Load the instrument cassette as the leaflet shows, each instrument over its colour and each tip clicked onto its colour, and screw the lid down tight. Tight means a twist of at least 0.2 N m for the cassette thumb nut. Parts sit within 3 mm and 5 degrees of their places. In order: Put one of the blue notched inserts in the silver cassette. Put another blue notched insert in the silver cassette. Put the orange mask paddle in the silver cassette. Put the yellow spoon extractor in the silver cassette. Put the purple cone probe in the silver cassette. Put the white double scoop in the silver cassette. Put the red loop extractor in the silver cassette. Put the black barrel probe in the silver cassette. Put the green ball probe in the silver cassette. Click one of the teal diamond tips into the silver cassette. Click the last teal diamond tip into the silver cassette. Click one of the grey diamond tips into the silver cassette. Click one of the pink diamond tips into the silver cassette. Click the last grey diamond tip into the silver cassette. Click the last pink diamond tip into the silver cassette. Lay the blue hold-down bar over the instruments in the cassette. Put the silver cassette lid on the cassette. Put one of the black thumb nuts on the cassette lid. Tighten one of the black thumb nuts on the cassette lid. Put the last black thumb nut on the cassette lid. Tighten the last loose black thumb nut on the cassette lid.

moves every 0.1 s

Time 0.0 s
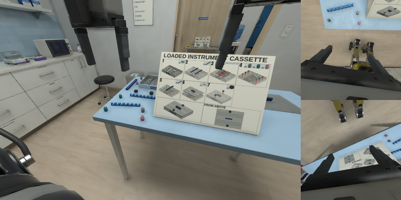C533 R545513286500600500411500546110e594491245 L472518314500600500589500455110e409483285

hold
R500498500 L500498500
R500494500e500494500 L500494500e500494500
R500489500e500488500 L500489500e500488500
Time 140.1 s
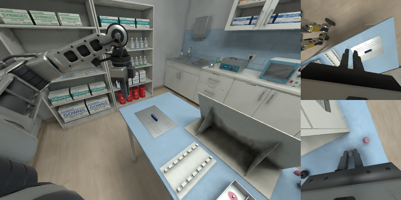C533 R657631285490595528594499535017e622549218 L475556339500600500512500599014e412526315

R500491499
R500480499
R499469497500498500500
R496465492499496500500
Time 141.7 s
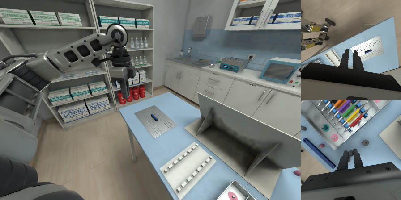C533 R621614244471596498491500600017e622537179 L475556339500600500512500599014e412526315

R462500490500464500500
R463500491500465501500
R463500491499465501500
R464501491499465500500
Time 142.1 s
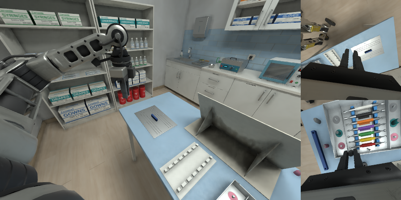C533 R605614239476596483441500581017e622538181 L475556339500600500512500599014e412526315

R464501492500465500500e505500515
R464500494500465500500e505499521
R463499500500465500500
R462500505499465500500
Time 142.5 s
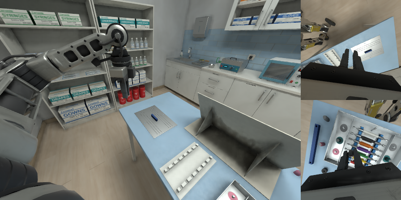C533 R589614237489596473408500539017e625538190 L475556339500600500512500599014e412526315

R461500513499466500500
R459499522500466500500
R459499532500467501500e489505577
R460500539500469501500
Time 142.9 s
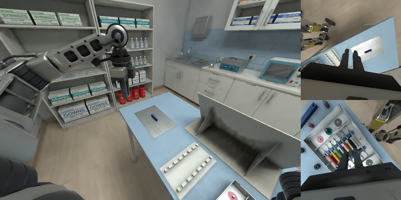C533 R571614246504595471401500488017e623541219 L475556339500600500512500599014e412526315

R465501538500473500500
R470504532500478500500
R479507524501484501500
R487508516501490501500
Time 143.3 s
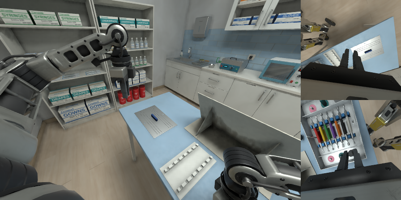C533 R559615260514595473411500455017e613544242 L475556339500600500512500599014e412526315

R494507508501495500500
R497505503
R499503501
hold
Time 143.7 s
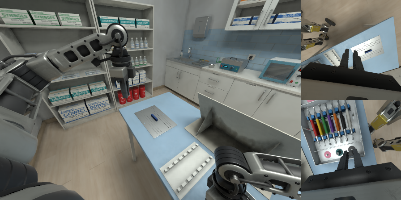C533 R557618263515596475413501451017e611545245 L475556339500600500512500599014e412526315

hold
hold
R500508499
R501516499499500500500
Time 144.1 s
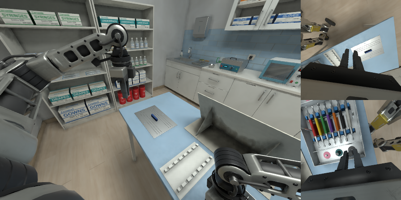C533 R557620262515596475413500452017e611546245 L475556339500600500512500599014e412526315

R501521500
R500520500
R500515500
R500510500
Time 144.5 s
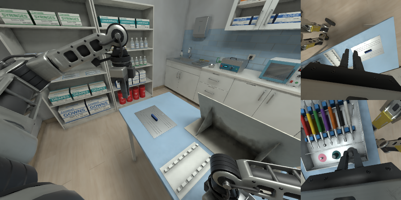C533 R557628262515595474413500451017e609550246 L475556339500600500512500599014e412526315

R500506500
R500503500
hold
hold
R500504500
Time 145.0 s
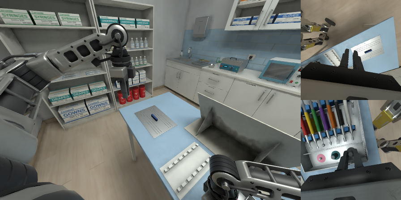C533 R557629262515595474413500451017e609551246 L475556339500600500512500599014e412526315

R500507500
R500508500
R500508500
hold
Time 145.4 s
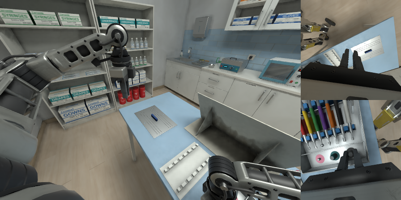C533 R557630263515595474413500451017e609552246 L475556339500600500512500599014e412526315

hold
R500504500
R500502500
hold
hold
R500500500500500500500
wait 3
R500500500500500500515
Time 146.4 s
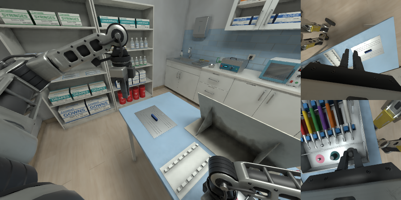C533 R557630262515595474413500451017e609552246 L475556339500600500512500599014e412526315

R500500500500500500508
hold
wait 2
R500501500
R500498500500500501500
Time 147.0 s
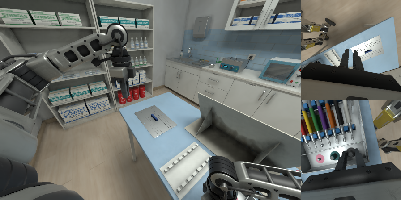C533 R557630262515595474413500451025e609552246 L475556339500600500512500599014e412526315

R500490500
R501479500500501500511
R503468499500503500500
R507464498500507500500
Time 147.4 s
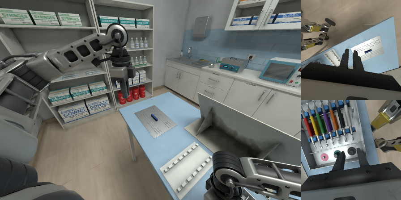C533 R558622262514595474412500453036e611548244 L475556339500600500512500599014e412526315

R514470496500513500500
R521477493500520500500
R528480491500527500500
R532481491499532500500
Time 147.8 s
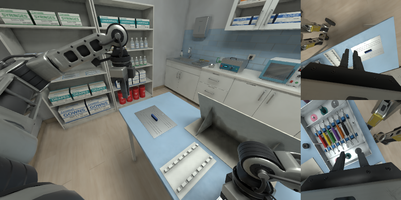C533 R566610260506596472402500480036e619541232 L475556339500600500512500599014e412526315

R534481490499534500500
R535481491500535500500
R536481491500535500500
R536481491499535500500
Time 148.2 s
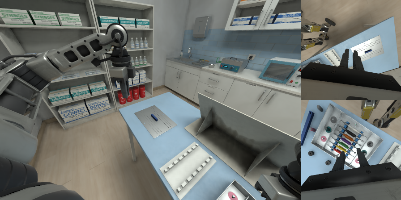C533 R581602255490596472405499533036e625537211 L475556339500600500512500599014e412526315

R536480492499535499500
R536481492500534499500
R535481492500534500500
R535483494500535500500
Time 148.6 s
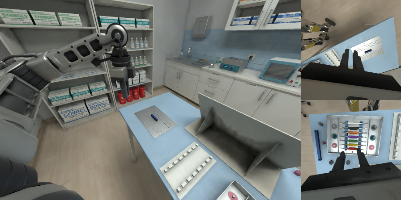C533 R597593252477595481435500576036e625535192 L475556339500600500512500599014e412526315

R535486498500535500500
R535488501500535500500
R534492504499534500500
R533496508499534499500
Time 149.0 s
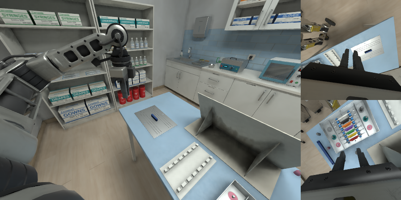C533 R612588252470595495483500598036e623534183 L475556339500600500512500599014e412526315

R533500513500535499500
R532504516500535500500
R531507520500535500500e502497506 Le501500500
R531511524500535499500
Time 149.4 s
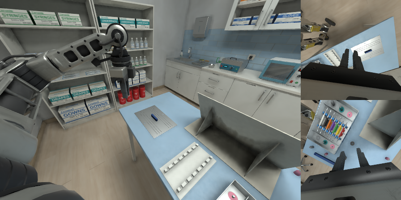C533 R626589259471595510535501594036e623534184 L475556339500600500512500599014e412526315

R530513527500534499500
R529517528500534499500
R529518529500535499500
R530518530501535499500
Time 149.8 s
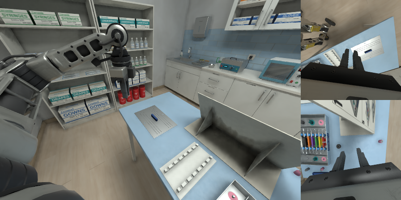C533 R639596271481596522578501563036e625535192 L475556339500600500512500599014e412526315

R530518529501535499500
R530518529500535500500
R529518529500535500500
R529519529500535499500e499502534
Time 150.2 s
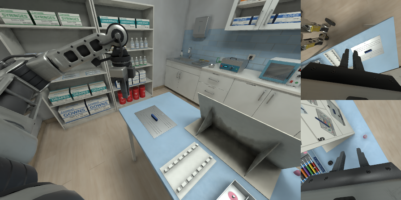C533 R653603283495596529599501515036e626537203 L475556339500600500512500599014e412526315

R529521528500534499500
R527523525500531499500
R522529520500526499500
R516530515500519499500
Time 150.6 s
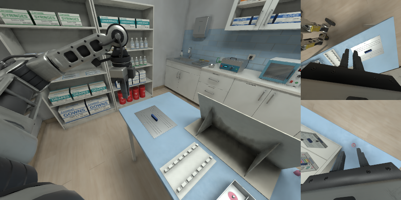C533 R664614294508596528595501469036e623541220 L475556339500600500512500599014e412526315

R508527509500511499500
R503520505
R501512502500501499500
R500506500
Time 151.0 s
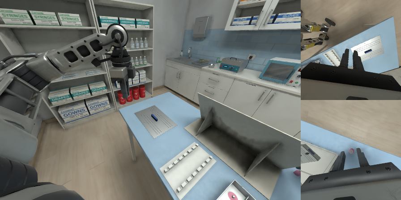C533 R667623296512596527591500459036e620546226 L475556339500600500512500599014e412526315

hold
hold
hold
R500507500
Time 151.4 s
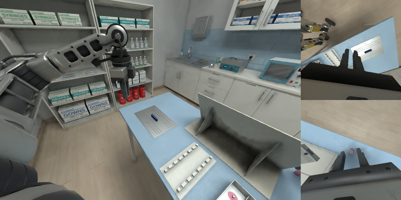C533 R667623296512596527591500459036e620547226 L475556339500600500512500599014e412526315

R500513500
R500515500
R500513500
R500510500
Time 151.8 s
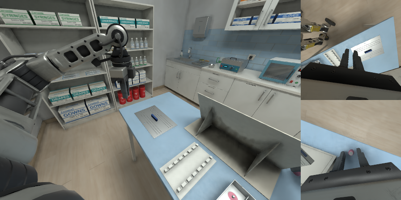C533 R667629296512596527591500459036e619550228 L475556339500600500512500599014e412526315

R500507500
R500504500
R500503500
hold
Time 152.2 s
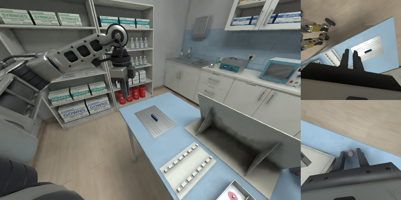C533 R667631296512596527591500459036e618552229 L475556339500600500512500599014e412526315

hold
R500500500500500501475
hold
hold
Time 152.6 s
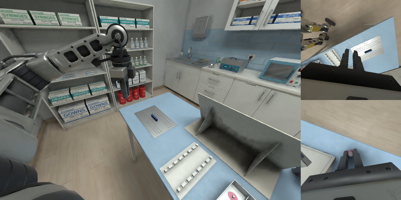C533 R667631296511596527591501459017e618552230 L475556339500600500512500599014e412526315

hold
hold
R500500500500500499493
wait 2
R500491500
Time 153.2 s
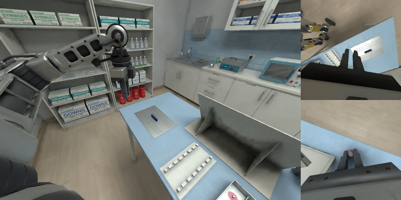C533 R667631296512596527591500459017e618552229 L475556339500600500512500599014e412526315

R500481499
R498470497500499501500
R495465494500498501500
R489470485500496500500
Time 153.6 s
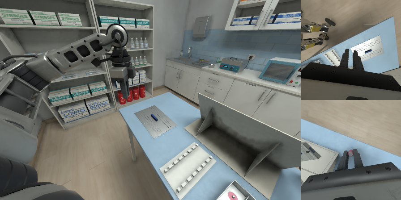C533 R666620295512596527592500460017e622544223 L475556339500600500512500599014e412526315

R481480475500493500500
R473490463500489501500
R466497455500486501500
R460500452500485501500
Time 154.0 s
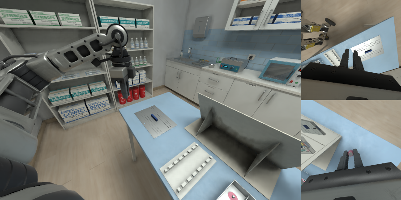C533 R655614280508596529597500474017e625538201 L475556339500600500512500599014e412526315

R456500453500484501500
R450500458500482501500
R445501466500481500500
R440501479499481500500
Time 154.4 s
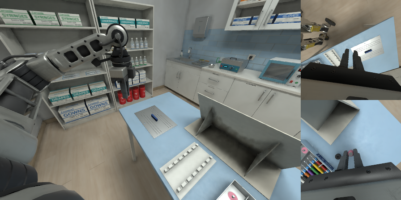C533 R634614262501595530600499500017e622537179 L475556339500600500512500599014e412526315

R436500492499481501500
R436500506499481501500
R438500517500482501500
R441500525500484501500e511502537
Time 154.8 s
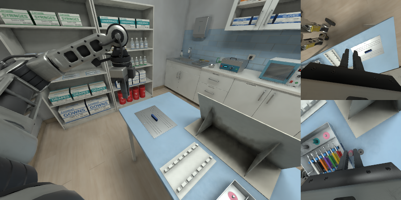C533 R606613264492595529596500527017e622538181 L475556339500600500512500599014e412526315

R445501527500486500500e510500546
R453502525500488500500
R461504520500490501500
R472507514500493501500
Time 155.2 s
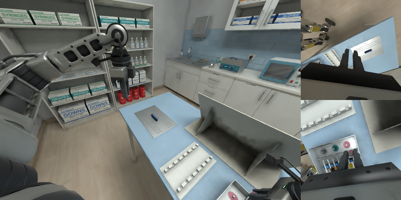C533 R586614274487596526589500545017e626538200 L475556339500600500512500599014e412526315

R482508509501495500500
R491507505
R496505502500499500500
hold
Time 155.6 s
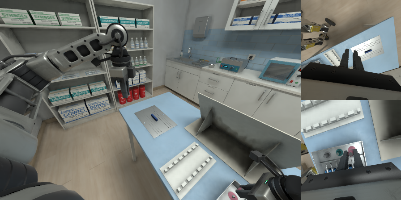C533 R580617277485595526587500549017e625540205 L475556339500600500512500599014e412526315

hold
hold
R500509500
R501517500
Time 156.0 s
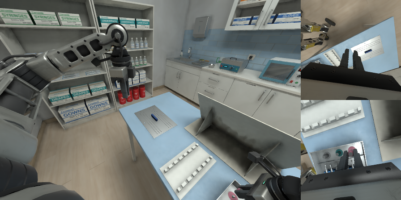C533 R580620277485596526587500549017e625541206 L475556339500600500512500599014e412526315

R501521499
R500521499
R500517500
R500510500
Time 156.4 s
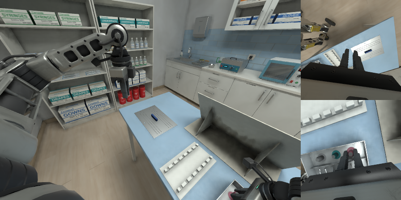C533 R580628277485596526587500549017e625544208 L475556339500600500512500599014e412526315

R500505500
R500503500
hold
hold
R500504500
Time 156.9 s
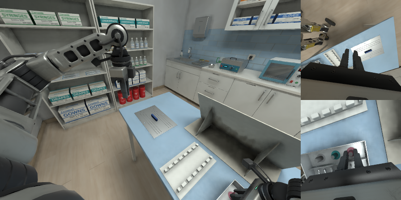C533 R580629277485595526587500549017e625545208 L475556339500600500512500599014e412526315

R500507500e500500503
R500508500e499501505
R500508500
R500506500
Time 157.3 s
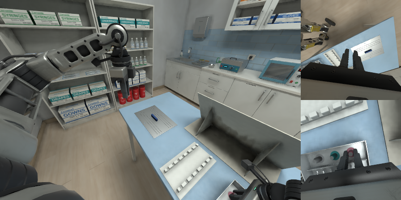C533 R581630277485595526587500549017e625545209 L475556339500600500512500599014e412526315

hold
R500504500
R500503500
R500502500
hold
hold
R500500500
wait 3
R500500500500500500514
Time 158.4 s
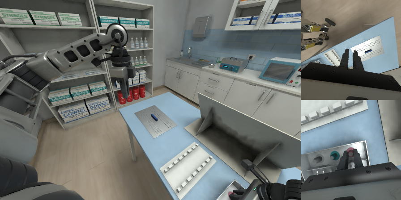C533 R580630277485595526587500549017e625545209 L475556339500600500512500599014e412526315

R500500500500500500508
hold
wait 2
R500501500
R500498500
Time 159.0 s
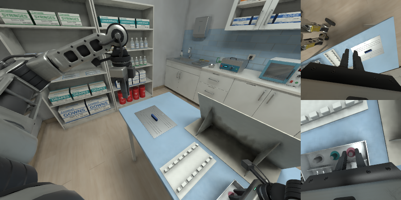C533 R580630277485595526587500549025e624545209 L475556339500600500512500599014e412526315

R500490500
R500479500500500500511
R500469500
R500466500
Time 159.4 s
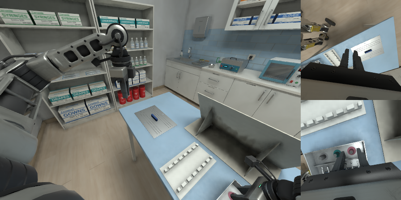C533 R580622277485595526587500549036e625542206 L475556339500600500512500599014e412526315

R500471500
R500480500
R500489500
R500494501
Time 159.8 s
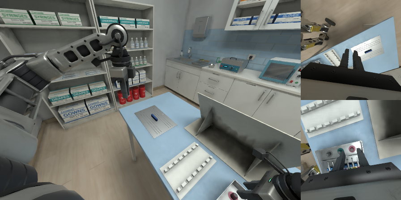C533 R580613276485595526587500549036e625539204 L475556339500600500512500599014e412526315

hold
hold
hold
B500500498
